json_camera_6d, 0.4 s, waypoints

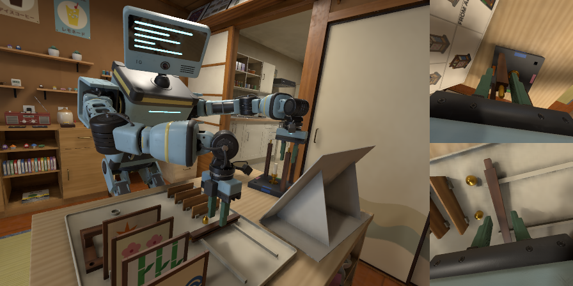R 7 207 547, -9 98 20, 66 21 -72, 36. L 298 64 803, -9 98 20, -80 -19 57, 33. Base. Camera 360, 9 -98 -19
{"right": {"position": [0.007, 0.207, 0.547], "rotation": [0.744, -0.070, 0.665, 0.662, 0.209, -0.719], "gripper": 0.036}, "left": {"position": [0.298, 0.064, 0.803], "rotation": [-0.597, 0.106, -0.795, -0.797, -0.188, 0.574], "gripper": 0.033}, "base": [0.000, 0.000, 0.000]}

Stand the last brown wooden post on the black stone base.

{"right": {"position": [0.005, 0.238, 0.553], "rotation": [0.749, -0.070, 0.659, 0.657, 0.209, -0.725], "gripper": 0.036}, "left": {"position": [0.298, 0.065, 0.803], "rotation": [-0.597, 0.107, -0.795, -0.797, -0.189, 0.574], "gripper": 0.034}, "base": [0.000, 0.000, 0.000]}
